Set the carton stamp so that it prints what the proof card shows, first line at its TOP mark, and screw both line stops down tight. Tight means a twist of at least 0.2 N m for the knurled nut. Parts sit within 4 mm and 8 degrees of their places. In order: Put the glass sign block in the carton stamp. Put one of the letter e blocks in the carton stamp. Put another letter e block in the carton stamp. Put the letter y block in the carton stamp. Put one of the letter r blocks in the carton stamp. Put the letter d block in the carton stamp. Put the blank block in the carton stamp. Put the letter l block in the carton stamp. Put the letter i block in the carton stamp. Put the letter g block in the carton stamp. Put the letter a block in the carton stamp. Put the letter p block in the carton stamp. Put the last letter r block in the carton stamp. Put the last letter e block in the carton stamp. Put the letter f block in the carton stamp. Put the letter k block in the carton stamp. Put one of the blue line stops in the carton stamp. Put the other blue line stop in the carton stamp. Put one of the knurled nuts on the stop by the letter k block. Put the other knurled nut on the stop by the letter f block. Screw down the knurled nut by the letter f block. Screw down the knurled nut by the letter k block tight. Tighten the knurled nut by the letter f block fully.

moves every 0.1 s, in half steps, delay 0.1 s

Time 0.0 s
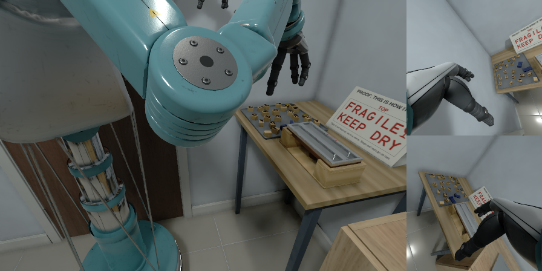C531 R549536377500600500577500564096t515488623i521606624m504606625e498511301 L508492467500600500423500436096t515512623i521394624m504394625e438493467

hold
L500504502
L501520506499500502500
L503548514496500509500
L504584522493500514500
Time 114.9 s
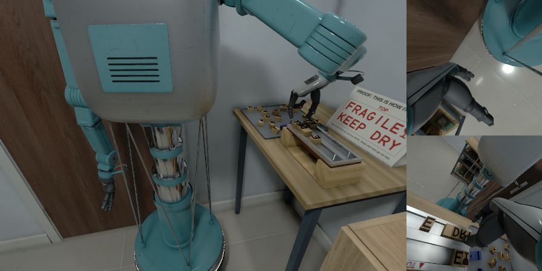C531 R581575417500600499401500513025t515519625i515574626m506543574e564511365 L391674402497557418525421444096t515512623i521394624m504394625e397555421

R486502543500538500500e477534506
R486502543502536500500e469546508 Le498500492
R486502543502536500500
R486502543500536500500
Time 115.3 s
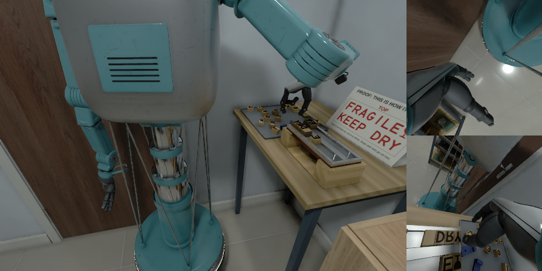C531 R578576426500600500408500539025t515519625i515574626m506543574e559518366 L391674402497557418525421444096t515512623i521394624m504394625e398555421

R486502543500536500500
R486502541500538500500
R483504539500538500500
R483512539502534500500
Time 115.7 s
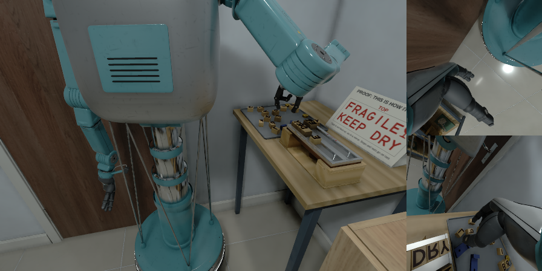C531 R575576435500600499422500563025t515519625i515574626m506543574e554524367 L391674402497557418525421444096t515512623i521394624m504394625e397555420

R488536532502528500500
R493562522500520500500
R497572511500512500500
R499570504
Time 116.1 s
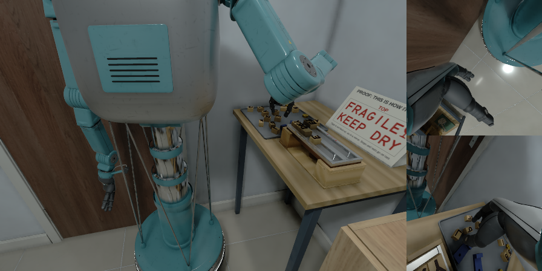C531 R572586441499600499436500576025t515519625i515574626m506543574e549529369 L391674402497557418525421444096t515512623i521394624m504394625e397555420

R500556500e486522516
R500540500
R500520500
hold
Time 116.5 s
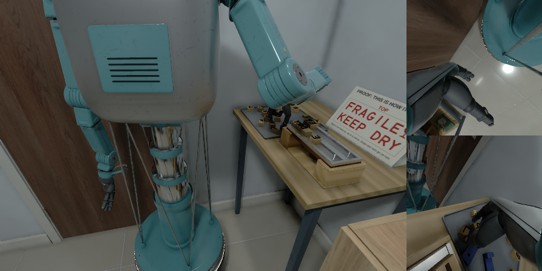C531 R572597441499600500436500577025t515519625i515574626m506543574e546534373 L391674402497557418525421444096t515512623i521394624m504394625e397555420

R500500500
hold
R500502500
R500508500
R498514500
R498518500
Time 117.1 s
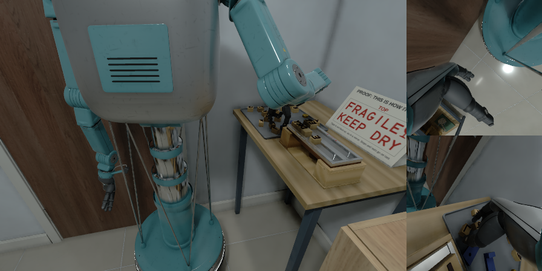C531 R572598441500600500436500577025t515519625i515574626m506543574e546534373 L391674402497557418525421444096t515512623i521394624m504394625e397555420

R500518500
R500518500
R500514500
R500510500
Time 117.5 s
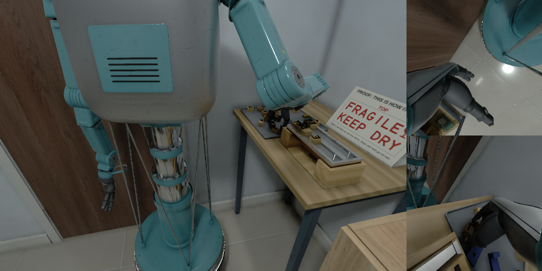C531 R572602441500600500436500577025t515519625i515574626m506543574e546535374 L391674402497557418525421444096t515512623i521394624m504394625e397555420

hold
hold
hold
Rt500506500i500494500
hold
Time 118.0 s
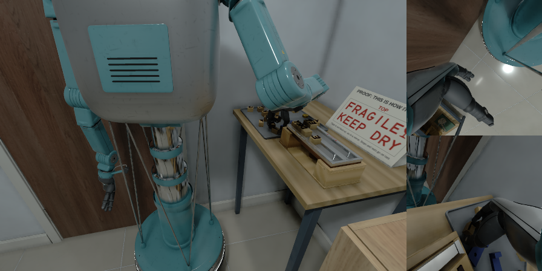C531 R572603441500600500436500577025t515519625i515574626m506543574e546536374 L391674402497557418525421444096t515512623i521394624m504394625e397555420

Ri500493500
Rt500505500i500493500
Rt500504500i500493500
Rt500505500i500493500
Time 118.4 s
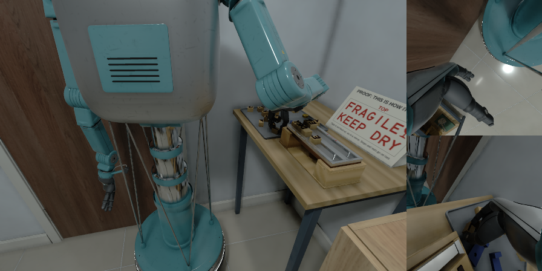C531 R572603441500600500436500577014t515525625i515567626m506543574e546536374 L391674402497557418525421444096t515512623i521394624m504394625e397555420

Rt500503499i500495498
Rt501508498i501491497m500500497
Rt501514496i502487495
Rm500500497
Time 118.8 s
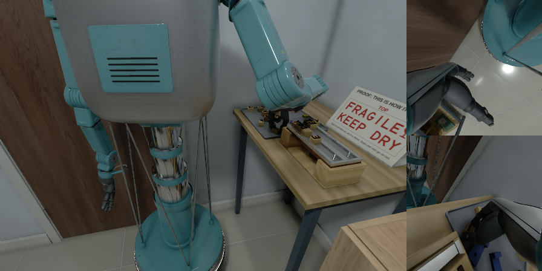C531 R572603441500600500436500577013t515525625i515564625m506544573e546536374 L391674402497557418525421444096t515512623i521394624m504394625e397555420

Rt501515496i502487496m500500497
Rm500500497
Rm500500497
hold
Rm500500497
R500490498
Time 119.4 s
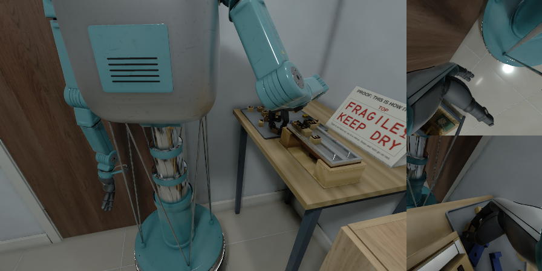C531 R572603441500600500436500577012t515527624i515564625m507544568e546536374 L391674402497557418525421444096t515512623i521394624m504394625e397555420

R500470498
R500444498m500500497
R498418500
R499406502
